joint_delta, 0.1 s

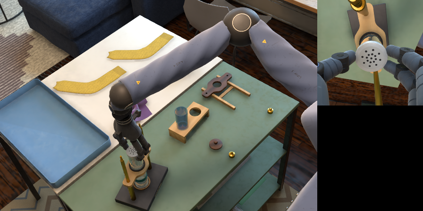R joints 116 -8 -115 82 -66 30 -18, 725 260 256, 0 0 -100, -95 -32 0, 49, tips 0 -36 176, 15 36 177, -15 36 178. Torso joints 685. Camera -234 614 1576, 60 -31 -73, -56 -82 -11

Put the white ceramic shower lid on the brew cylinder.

R500500500501500499501505t500497500i500504500m500503500
